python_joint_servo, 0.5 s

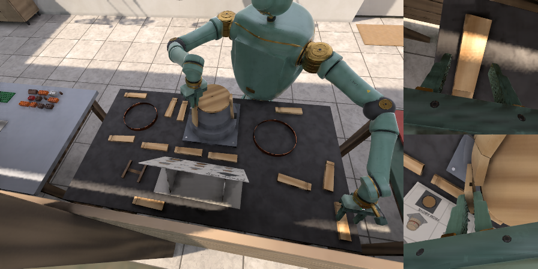R joints 97 21 -70 90 134 -139 -137, 537 -91 246, 9 -2 -100, -97 24 -10, 11. L joints 82 76 -92 58 -103 57 -2, 500 692 45, 33 18 -93, 49 -87 0, 56. Torso joints 268. Base. Camera 946 356 943, -37 -38 -85, -64 76 -6
right.servo_j([1.699, 0.365, -1.213, 1.565, 2.340, -2.422, -2.392])
right.gripper.move(0.011)
left.servo_j([1.424, 1.326, -1.603, 1.013, -1.803, 0.995, -0.037])
left.gripper.move(0.056)
torso.move(0.268)
base.move(0.000, 0.000, 0.000)

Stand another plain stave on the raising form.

right.servo_j([1.694, 0.382, -1.232, 1.633, 2.331, -2.403, -2.345])
right.gripper.move(0.000)
left.servo_j([1.350, 1.280, -1.598, 0.951, -1.740, 0.918, -0.040])
